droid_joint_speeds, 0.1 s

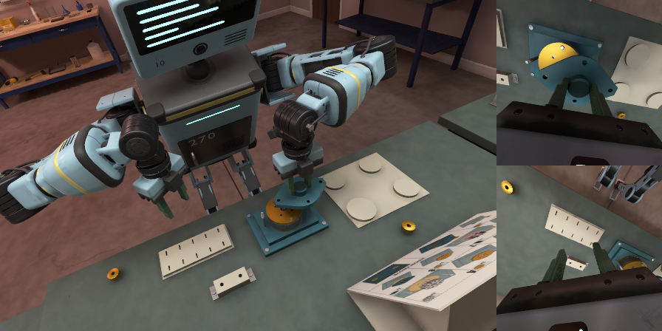R joints 129 46 -76 124 -72 103 -138, 392 -183 193, 0 0 -100, -62 79 0, 50. L joints 137 34 -98 111 105 -87 76, 451 124 141, 0 1 -100, 0 100 1, 39. Torso joints 382. Base. Camera 883 -105 676, -72 18 -67, 37 91 -16

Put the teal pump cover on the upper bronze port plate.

[-0.07, 0.00, -0.04, 0.01, -0.06, -0.04, -0.01, 0.55, -0.13, -0.30, -0.02, -0.07, -0.08, 0.11, 0.22, 0.99, 0.025, 0.000, 0.000, 0.00]
